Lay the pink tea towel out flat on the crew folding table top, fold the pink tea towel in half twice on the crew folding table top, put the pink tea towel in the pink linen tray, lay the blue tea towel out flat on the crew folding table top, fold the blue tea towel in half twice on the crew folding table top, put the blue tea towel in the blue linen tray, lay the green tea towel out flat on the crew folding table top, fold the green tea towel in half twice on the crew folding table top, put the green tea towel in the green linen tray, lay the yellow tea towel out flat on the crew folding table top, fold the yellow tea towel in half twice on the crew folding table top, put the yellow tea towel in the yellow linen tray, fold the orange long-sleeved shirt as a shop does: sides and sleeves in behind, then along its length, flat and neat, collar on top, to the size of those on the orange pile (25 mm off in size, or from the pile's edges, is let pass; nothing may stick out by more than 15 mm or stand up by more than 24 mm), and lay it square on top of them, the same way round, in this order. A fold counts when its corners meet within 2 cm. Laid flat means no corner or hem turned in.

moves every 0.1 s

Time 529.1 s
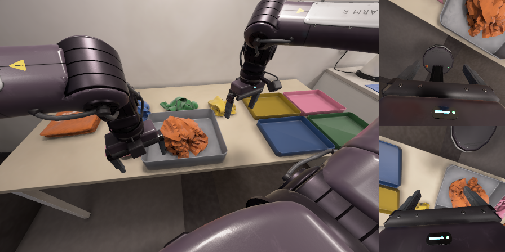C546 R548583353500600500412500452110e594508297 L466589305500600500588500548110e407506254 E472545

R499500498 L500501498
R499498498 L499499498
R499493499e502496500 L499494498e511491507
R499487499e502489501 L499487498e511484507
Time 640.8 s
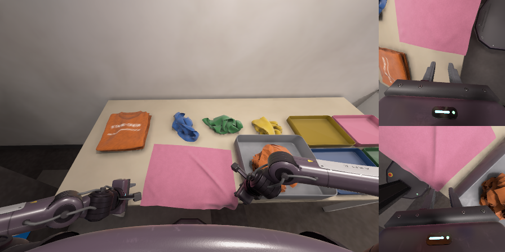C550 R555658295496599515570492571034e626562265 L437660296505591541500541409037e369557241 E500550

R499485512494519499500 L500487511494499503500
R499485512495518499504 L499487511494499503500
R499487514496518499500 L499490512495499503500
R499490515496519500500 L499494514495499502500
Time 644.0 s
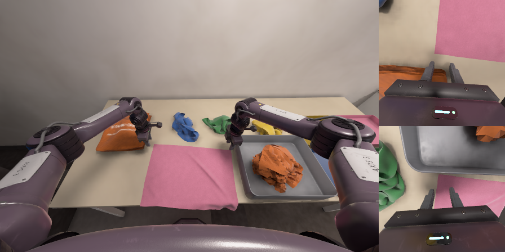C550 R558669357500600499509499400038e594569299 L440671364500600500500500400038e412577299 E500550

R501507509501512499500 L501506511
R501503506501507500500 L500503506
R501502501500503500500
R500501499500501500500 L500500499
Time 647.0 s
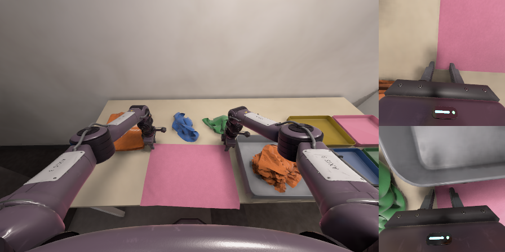C550 R557686365500600500497500400038e577579304 L442686368500600499498499400038e431583304 E500550

R496503512 L495502501
R497503511500499500500 L495502501500499500500
R497505509 L495501501
R497503509500498500500 L496501500501499501500
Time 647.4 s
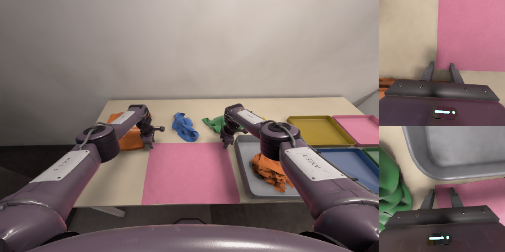C550 R557686370500600499499499400038e564580306 L441686369500600499500499400038e435583304 E500550

R497503506501498500500 L497501500
R497502504 L497501500
hold
hold
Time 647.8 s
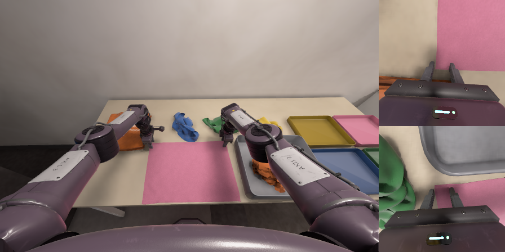C550 R556686372500600500500500400038e555582305 L440686369500600499500499400038e435582304 E500550

R500502498
hold
hold
R500500497e504497501 L500500498
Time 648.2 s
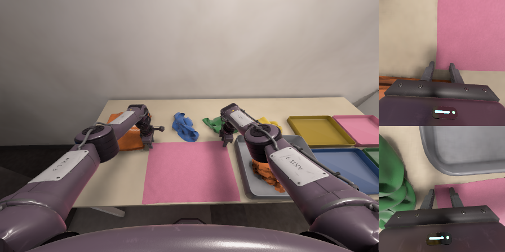C550 R556686372500600500500500400038e555582305 L440686369500600499500499400038e435582304 E500550

R500497497e511493503 L500497498
R500492497e520488505 L501492498
R500487498e522486505 L500487497
R500488497 L500488496
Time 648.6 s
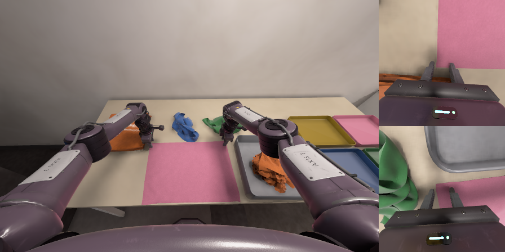C550 R556682372500600500500500400038e563578306 L440682369499600500500500400038e429581303 E500550

R500492496 L499492497
hold
L500499498
hold
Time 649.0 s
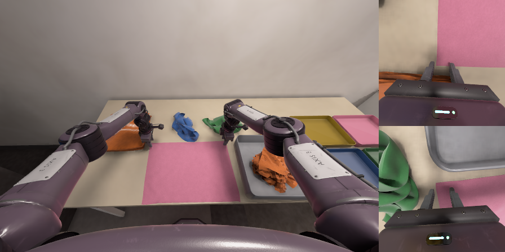C550 R556681372500600500500500400038e566576306 L440680369500600500500500400038e426580303 E500550

hold
hold
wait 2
R500499496 L500500497
R500499495
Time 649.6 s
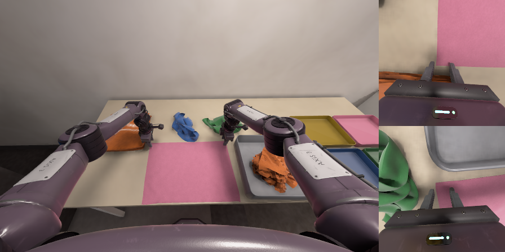C550 R556681372500600500500500400038e567576306 L440680368500600500500500400038e426580303 E500550

hold
L501500497
hold
hold
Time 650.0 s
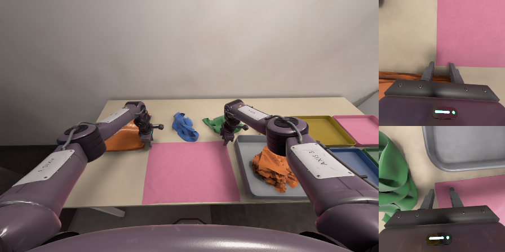C550 R556681372500600500500500400038e568576306 L440680368500600500500500400038e425580303 E500550

hold
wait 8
R501501498 L500501498
R501503497 L500502498
R501506497 L500506498
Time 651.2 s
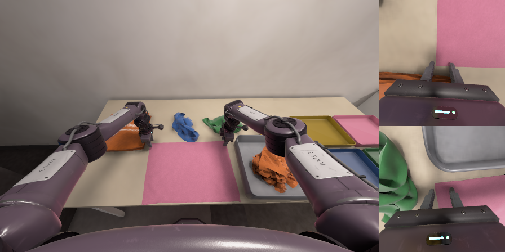C550 R556682372500600500500500400038e567576306 L440681368500600500500500400038e426581303 E500550

R502509497 L500509498
R501510497 L500510498
R500509498 L501508498
R500506497e485505499 L500506498
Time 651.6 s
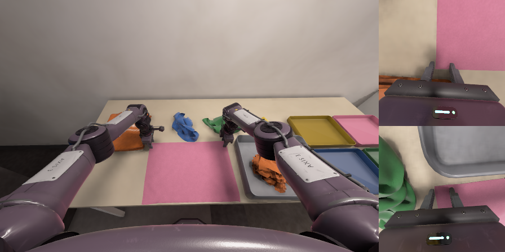C550 R556686372500600500500500400038e560580305 L440685368500600500500500400038e431582303 E500550

R500503497e495501500 L500504497
Re498500500
hold
hold
R501502496500500500494 L501501497500500500495
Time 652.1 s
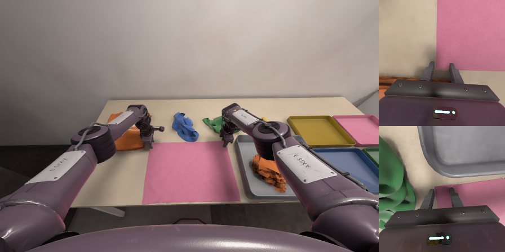C550 R556686372500600500500500400038e560580306 L440685369500600500500500400038e432583304 E500550

hold
hold
L500501498500500500505
L500501498
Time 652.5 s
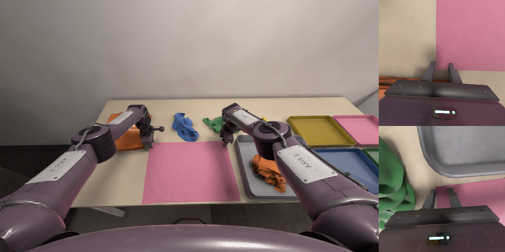C550 R556686372500600500500500400032e560580306 L440685369500600499500499400033e433582304 E500550

L500501498500500500497
L500501498500500500490
L500501498501500500490
L500501498501500500497
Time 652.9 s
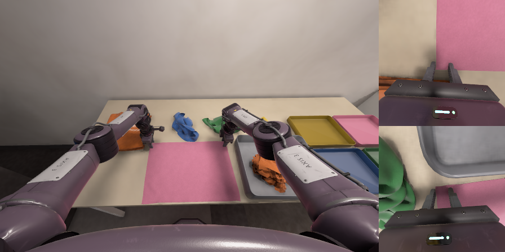C550 R556686372500600500500500400032e560580306 L440685369500600499500499400025e433582304 E500550

L499501497500500500508
hold
hold
R501502497500500500494 L500501497500500500494
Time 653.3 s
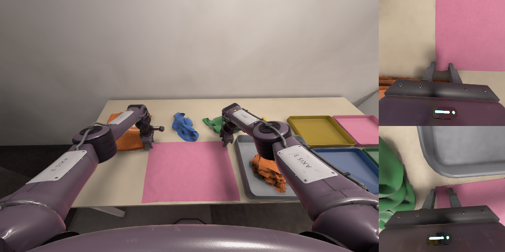C550 R556686372500600500500500400032e560580306 L440685369500600499500499400033e433582304 E500550

R501502496
R500502495500500500490 L500501496500500500490
L500501496
R500501494500500500490 L500501496501500500493
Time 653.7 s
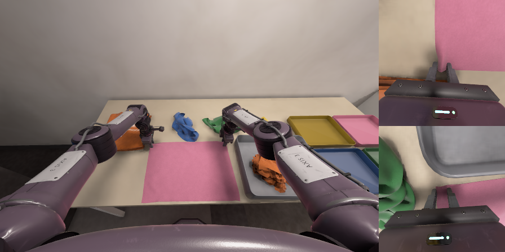C550 R556686372500600500500500400023e560580306 L440685368500600499500499400023e433582304 E500550

R501501494500500500493
R501502494500500500490 L500501496500499500494
hold
R500501495500500500495 L500501496500500501497
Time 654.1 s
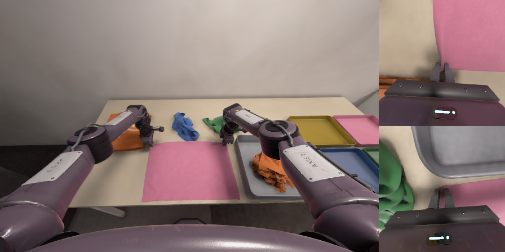C550 R556686371500600500500500400012e564579306 L440685368500600500501500400010e430583303 E500550

L500501495
R501501496500500500495 L500502496500500500495
R500501495 L500502496
L500502495
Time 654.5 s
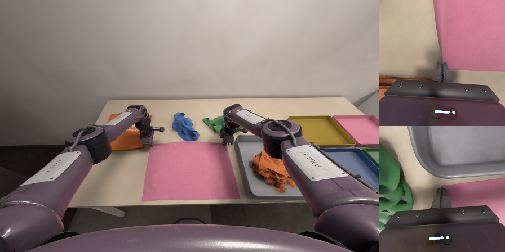C550 R556686370500600500500500400003e566579306 L440685367500600500501500400002e429583303 E500550

R500501496
L500502495
R501502496
hold
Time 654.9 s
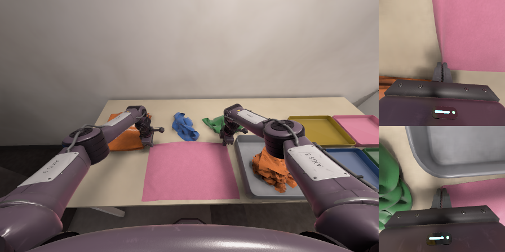C550 R556686370500600500500500400003e567578306 L440685367500600500501500400002e427583302 E500550

hold
hold
hold
R501500496 L500500496
R501497495 L500497495
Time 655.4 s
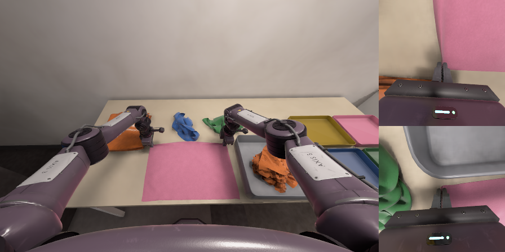C550 R556686369500600500500500400003e568578306 L440685366500600499501499400002e427583302 E500550

R500492495501500500500 L500491494501500500500
R500487495 L500486493
R500484492502500500500 L500485491501500500500
R500483488 L501484489502500500500
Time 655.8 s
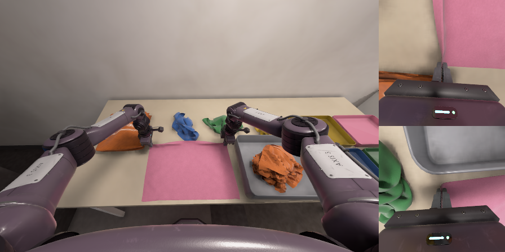C550 R556680367500600502500502400003e578574305 L440679363500600501501501400002e418582299 E500550

R501482484502500500500 L501483485503500500500
R501482479503500500500 L502482480503500500500
R501480477504500500500 L502481478503500500500
R501480475504500500500e530485487 L502481477504500499500
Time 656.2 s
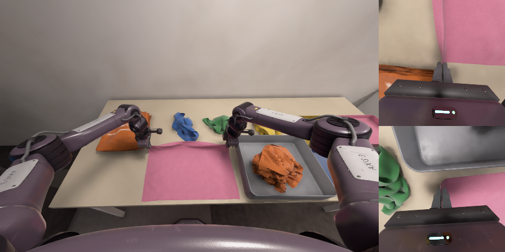C550 R557671358500600507500507400003e593569300 L441671355499600507501507400002e404580293 E500550

R501481475504500501500 L501481475504500499500
R500482475504500500500 L501481475504500500500
R500483475504500500500 L501481475504500500500
R500484475504500500500 L501483475504500500500
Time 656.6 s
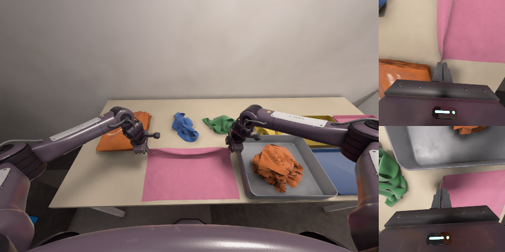C550 R557663347500599513500513401003e605564293 L442662345500599513501513401002e393577285 E500550

R501484475504500500500 L500484475504500500500
R501484476504500500500 L500484475504500500500
R501485476504500500500 L501486475504500500500
R501488475504500500500 L502489475504501500500
